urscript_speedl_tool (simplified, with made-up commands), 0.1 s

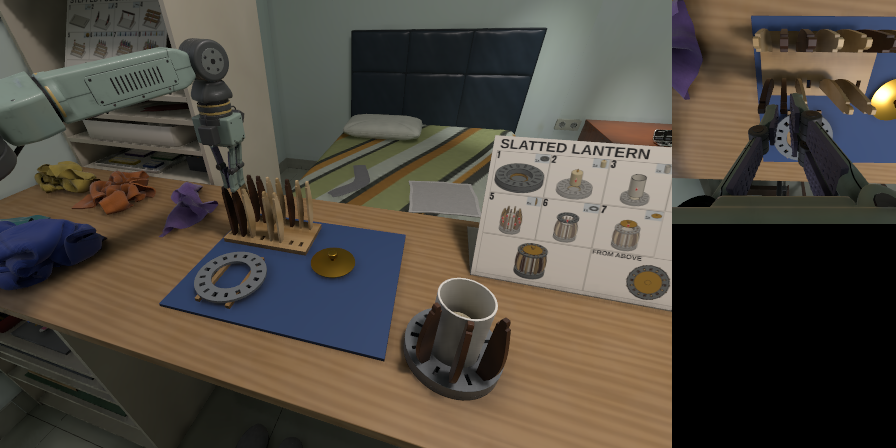R -246 311 635, -1 100 0, 96 1 -28, 13. Base. Camera 1265, -1 57 82, 100 2 0

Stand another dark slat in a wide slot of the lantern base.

speedl(in_tool([0.004, 0.003, 0.039, -0.04, -0.01, 0.00]), a=5)
rq_move(228)
set_base([0.000, 0.000, 0.00])
